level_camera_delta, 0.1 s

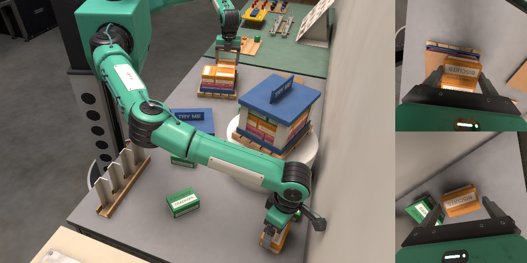R 219 731 427, -1 100 1, -66 0 -75, 103. L 141 668 1273, 0 100 1, 99 0 -15, 84. Base. Camera 778, 0 66 75, 100 0 0

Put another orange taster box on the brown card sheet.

R500500500500499500476 L500502500500500500519 B500500500
